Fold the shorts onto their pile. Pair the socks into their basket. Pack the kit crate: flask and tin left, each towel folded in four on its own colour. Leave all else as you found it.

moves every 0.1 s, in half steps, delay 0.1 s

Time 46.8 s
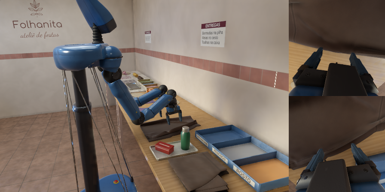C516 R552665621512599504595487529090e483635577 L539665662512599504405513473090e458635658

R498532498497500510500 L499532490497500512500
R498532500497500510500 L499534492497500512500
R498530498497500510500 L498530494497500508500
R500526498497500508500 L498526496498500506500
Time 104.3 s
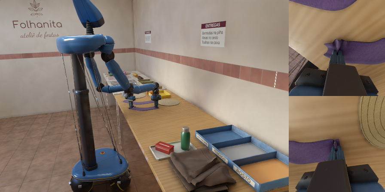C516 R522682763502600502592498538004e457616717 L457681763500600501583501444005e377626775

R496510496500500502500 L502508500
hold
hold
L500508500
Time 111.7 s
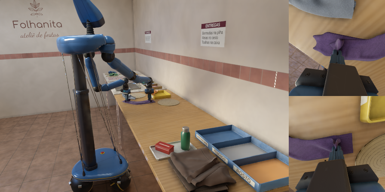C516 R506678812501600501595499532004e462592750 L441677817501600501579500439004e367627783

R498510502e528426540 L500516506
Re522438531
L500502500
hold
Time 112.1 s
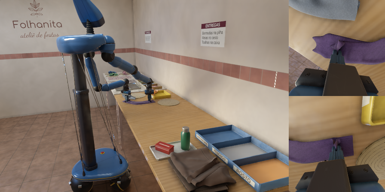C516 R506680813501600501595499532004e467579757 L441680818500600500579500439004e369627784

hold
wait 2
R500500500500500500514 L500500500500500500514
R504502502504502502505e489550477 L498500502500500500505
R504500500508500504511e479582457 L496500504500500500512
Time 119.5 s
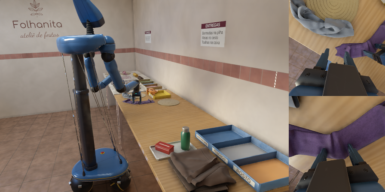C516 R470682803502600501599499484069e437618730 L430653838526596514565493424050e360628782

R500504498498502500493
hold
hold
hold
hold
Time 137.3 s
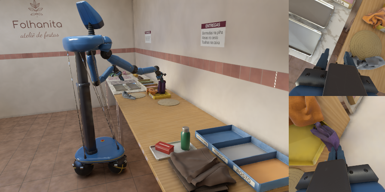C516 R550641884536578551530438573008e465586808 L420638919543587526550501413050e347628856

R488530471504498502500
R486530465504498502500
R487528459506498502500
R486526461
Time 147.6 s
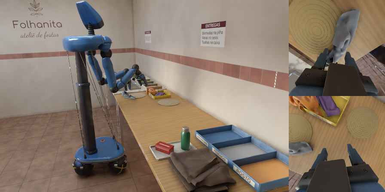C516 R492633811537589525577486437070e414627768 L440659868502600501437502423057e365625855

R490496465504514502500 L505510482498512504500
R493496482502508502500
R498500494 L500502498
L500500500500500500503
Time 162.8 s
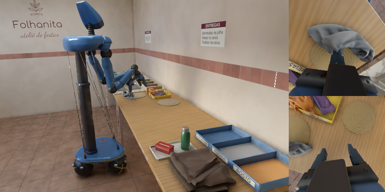C516 R491632805538589525571489431070e411628765 L448663868501600500431501573003e372623855

hold
R500496500 L498496500
R500486500e498486500 L498486500e498486500
R500472500e498470500 L500472500e500470500
R498460500e500460500 L500458500e500460500
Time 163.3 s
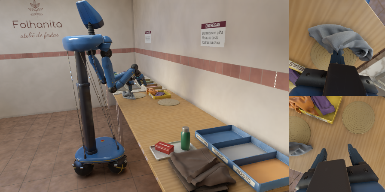C516 R491630805538589525571489431070e411627765 L448661868501600500431501573003e371622855

R498450500e504458502 L500450500e502458500
R500446500e506458502 L500448500e502458500
R500454500e502458500 L500454500e500458500
R500458500e500458500 L500458500e500458500
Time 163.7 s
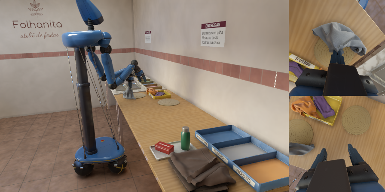C516 R491619805538589525571489431070e412617766 L448650868501600500431501573003e372613855

R500460500e498458500 L500460500e500458500
R500460500e498458500 L500460500e500460500
R500460500e498460500 L498460498e500460500
R500458500e500460500 L498458498e500460500
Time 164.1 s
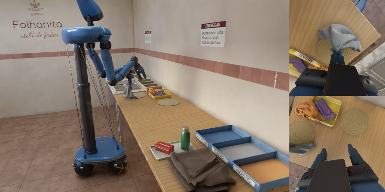C516 R491610805538589524571489431070e412608766 L448641868501600500431501573003e372604856

R500460500e498460500 L500460500e500460500
R500468500e492460497 L500468500e498460500
R498482500e490472495 L500482500e498472500
hold
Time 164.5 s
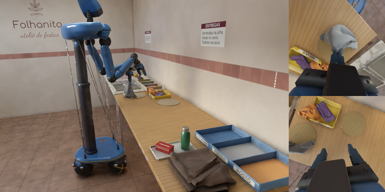C516 R491602805538589525571489431070e412599765 L448633868501600500431501573003e372595855

R500500500
hold
hold
hold
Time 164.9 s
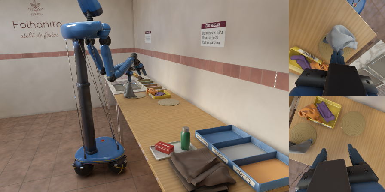C516 R491602805538589524571489431070e411598765 L448633868501600500431501573003e371593855

hold
hold
L500490500500494494500
L500480500501490490500
L502472498501488486500
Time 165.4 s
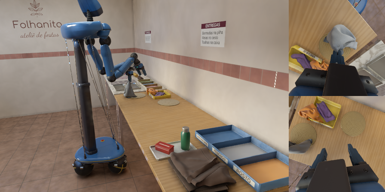C516 R491602805538589525571489431070e411598765 L448632868504600500429503571003e371594855

L506466498501484482500
L506462498501482480500
L504460496501480478500
L504456498502478476500
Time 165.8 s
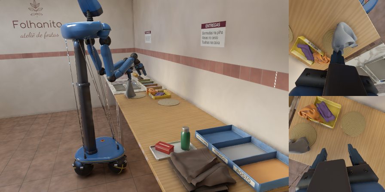C516 R491602805538589525571489431070e411598765 L449624868517598502422512562003e367595855

L504454500502478476500
L506452498502478476500
L508452497502478476500
L508454497502480476500
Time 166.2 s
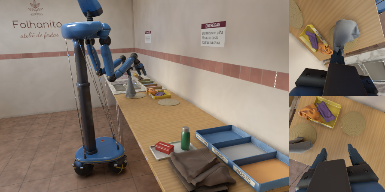C516 R491602805538589525571489431070e411598765 L450614867534594508416527548003e361596853

L506456496501482478500
L506456494499484480500
L508456495495484480500
L508456495491486479500
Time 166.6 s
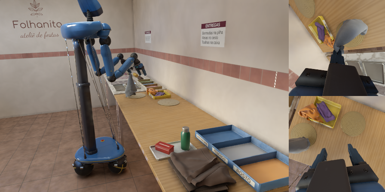C516 R491602805538589525571489431070e411598765 L452603866549586514416543535003e358597852

L508456497491486479500
L510456495491486479500
L512454493493486480500
L512452493493488480500
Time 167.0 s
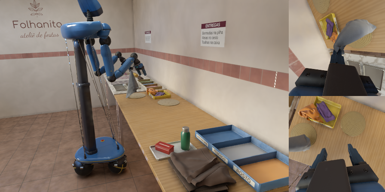C516 R491602805538589524571489431070e411598765 L454594865560579514420556524003e357597852

L512452495493488480500
L514454495493486480500
L514456493493486482500
L512456495493488482500
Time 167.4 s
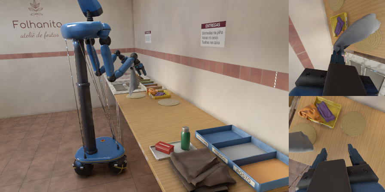C516 R491602805538589525571489431070e411598765 L457584864569570517428568513003e358597852

L510456497493490482500
L510456497491492481500
L510454495489494481500
L510454495487496479500
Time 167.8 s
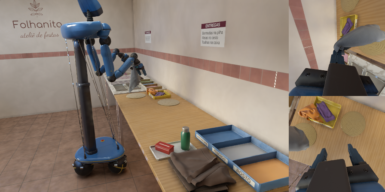C516 R491602805538589525571489431070e411598765 L459575863577561518438578503003e360597851

L510454497487496479500
L510452497487494481500
L510452495487494481500
L510456495489496481500
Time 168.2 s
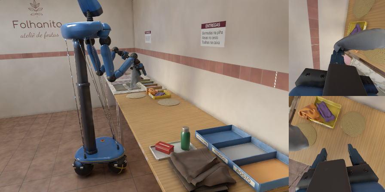C516 R491602805538589524571489431070e411598765 L462565862585551516450586493003e362596851

L512460495491496481500
L510464495491496483500
L508466493491496487500
L506472494493498490500
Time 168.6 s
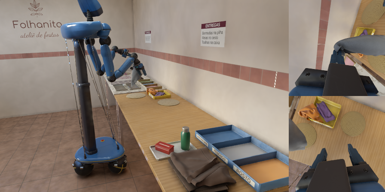C516 R491602805538589525571489431070e411598765 L464556860590541515462591485003e364596851

L506478496495498492500
hold
L500496500498500498500
hold
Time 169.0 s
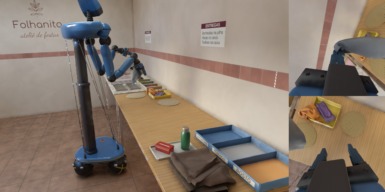C516 R491602805538589525571489431070e411598765 L465553859592537515466592482003e366595851

hold
hold
hold
hold
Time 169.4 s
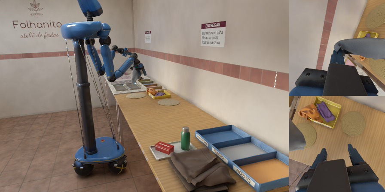C516 R491602805538589524571489431070e411598765 L465552860592536515466592481003e366595851

hold
hold
hold
hold
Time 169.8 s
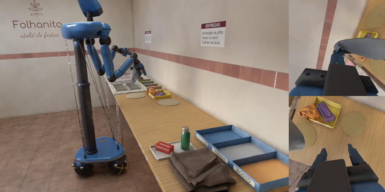C516 R491602805538589525571489431070e411598765 L465553860592537515466592481003e366595851

hold
hold
hold
hold
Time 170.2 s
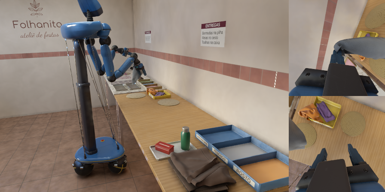C516 R491602805538589525571489431070e411598765 L465553860592537515466592481003e366595851

hold
hold
hold
hold
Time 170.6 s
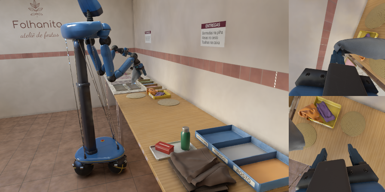C516 R491602805538589525571489431070e411598765 L465553860592537515466592481003e366595851

hold
hold
hold
B500499500
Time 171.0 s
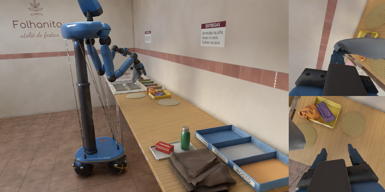C516 R491602805538589525571489431070e411598765 L465553860592537515466592481003e366595851

B499496499
B499492499
R500500496 B498489498
B498486497
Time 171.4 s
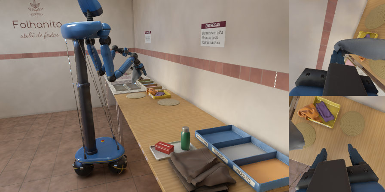C516 R492602803538589524571489431070e412598764 L466552858592536514466592481003e367595849

B497483497
B497480497
B496477496
B495475495
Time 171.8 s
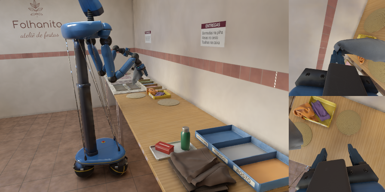C516 R495602794538589524571489430070e414598756 L470553849592537514466592482003e370595842

B495472494
B495469494
B494466494
B493465494
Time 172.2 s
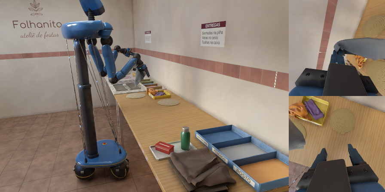C516 R501602777538589523569489429070e420598740 L477553833592537512466592482003e378595827

B493462493
B493460492
B493458492
B492456492
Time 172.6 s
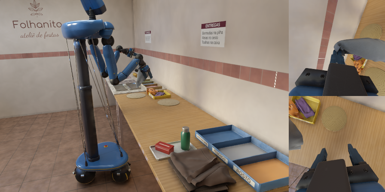C516 R508602757539589522568489427070e426598722 L485552813593537510465592483003e386595810

B492454491
B491452491
B491451491
B491450491
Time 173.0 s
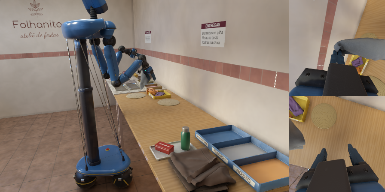C516 R515602737539589521566489426070e431598706 L493553793593537507465592484003e393595795

B491449490
B491447490
B491447490
B490446490
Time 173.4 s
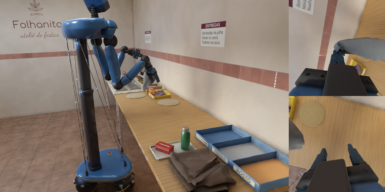C516 R522602711540589520563489424070e438598683 L503552768593537505465592485003e402595773

B490446490
B490446490
B490446490
B490445490
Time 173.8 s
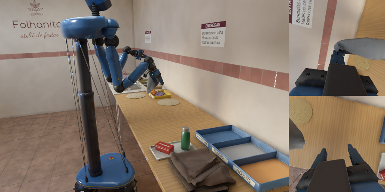C516 R529602683541589519561489422070e444598658 L512553740593537502464592486003e411595749

B491446490
B491447490
B490447490
B490448490
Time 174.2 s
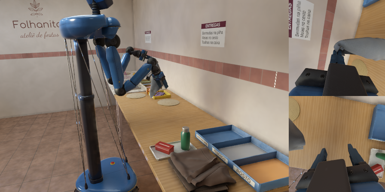C516 R536602655541589518559489420070e449598633 L520553713593537499464592487003e419595725

B491449491
B491451491
B491452491
B492453491
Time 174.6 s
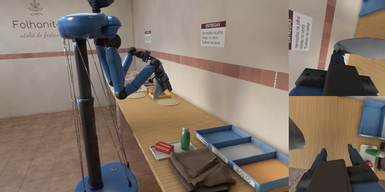C516 R540602629542589517556489418070e454598609 L526552687593537496463592488002e426595702

B492454491
B492457492
B493459493
B494461493
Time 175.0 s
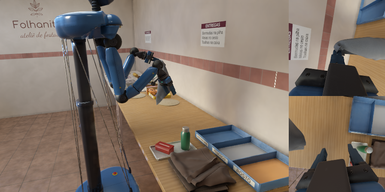C516 R544602606542589516554489417070e457598587 L532553665593537494463592489002e432595681

B493463493
B493465493
B494468494
B495470494
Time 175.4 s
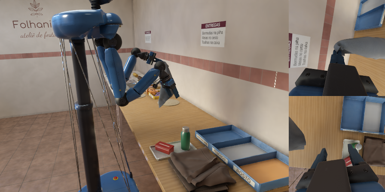C516 R547602585542589515552489415070e460598566 L536552644593537492463592490002e437595660

B496473495
L500500502 B496476496
B496479496
B497481496
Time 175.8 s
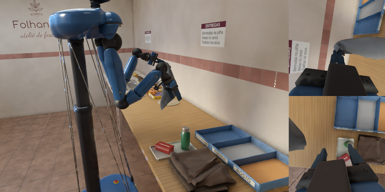C516 R549602573543589514551489415070e461598557 L538553632593537490463592491002e440595651

B498484497
B498488498
B498491498
B499494499
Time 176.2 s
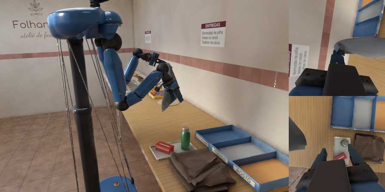C516 R549602565543589514550489414070e462598548 L539553624592537489462592491002e441595643

hold
hold
hold
hold
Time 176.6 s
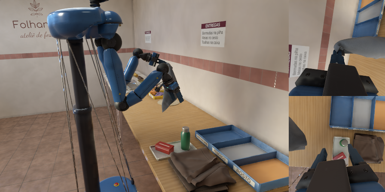C516 R549602564543589513550489414070e462598548 L539553624592537489462592491002e442595642

hold
hold
hold
hold
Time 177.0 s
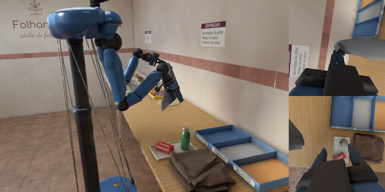C516 R549602564543589513550489414070e462598548 L539553624592537489463592491002e442595643

hold
hold
hold
hold
